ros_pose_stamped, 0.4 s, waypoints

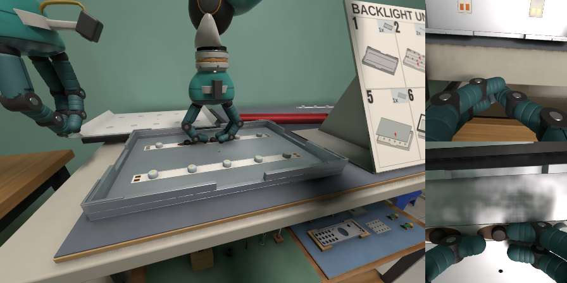R 475 -94 836, -1 0 -100, -1 -100 0, 19, tips 0 -18 129, 12 18 131, -12 18 130. L 433 139 913, 0 -1 -100, -100 0 0, 0, tips 0 7 145, 12 1 144, -12 -13 146. Base. Head -14 26. Camera 190 -23 979, 87 -22 -44, -25 -97 0
right_pose: {position: {x: 0.4746, y: -0.0943, z: 0.8359}, orientation: {x: 1.000, y: -0.003, z: -0.004, w: 0.002}}
right_gripper: {position: 0.0189}
right_thumb: {thumb_x: 0.0000, thumb_y: -0.0183, thumb_z: 0.1295}
right_index: {index_x: 0.0115, index_y: 0.0176, index_z: 0.1305}
right_middle: {middle_x: -0.0115, middle_y: 0.0178, middle_z: 0.1304}
left_pose: {position: {x: 0.4331, y: 0.1388, z: 0.9125}, orientation: {x: 0.707, y: -0.707, z: 0.003, w: 0.002}}
left_gripper: {position: 0.0000}
left_thumb: {thumb_x: 0.0000, thumb_y: 0.0068, thumb_z: 0.1448}
left_index: {index_x: 0.0115, index_y: 0.0011, index_z: 0.1442}
left_middle: {middle_x: -0.0115, middle_y: -0.0126, middle_z: 0.1463}
base: {forward: 0.0000, left: 0.0000, turn_left: 0.000}
head: {pan: -0.249, tilt: 0.452}

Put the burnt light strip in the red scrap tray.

right_pose: {position: {x: 0.4746, y: -0.0943, z: 0.8361}, orientation: {x: 1.000, y: -0.003, z: -0.004, w: 0.002}}
right_gripper: {position: 0.0095}
right_thumb: {thumb_x: 0.0000, thumb_y: -0.0140, thumb_z: 0.1294}
right_index: {index_x: 0.0115, index_y: 0.0155, index_z: 0.1316}
right_middle: {middle_x: -0.0115, middle_y: 0.0103, middle_z: 0.1304}
left_gripper: {position: 0.0006}
left_thumb: {thumb_x: 0.0000, thumb_y: -0.0056, thumb_z: 0.1391}
left_index: {index_x: 0.0115, index_y: 0.0092, index_z: 0.1400}
left_middle: {middle_x: -0.0115, middle_y: 0.0029, middle_z: 0.1394}
